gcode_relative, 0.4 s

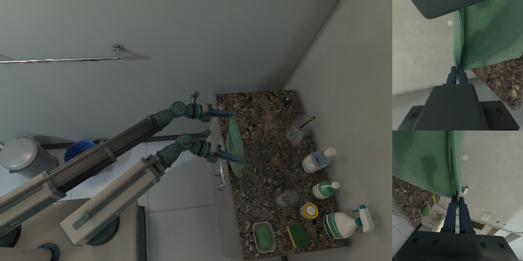R 227 -725 1139, -30 -92 -24, 0 -25 97, 6. L 442 -722 1139, -2 -97 -24, 0 24 -97, 6. Camera -75 -443 2075, 43 -12 -90, -11 -99 7

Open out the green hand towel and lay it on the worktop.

T1 G91 G1 X20.2 Y21.5 Z1.0 A-0.1 B0.5 C-1.8 S4.8
T2 G91 G1 X19.8 Y21.5 Z1.4 A-0.5 B0.5 C-2.0 S4.6
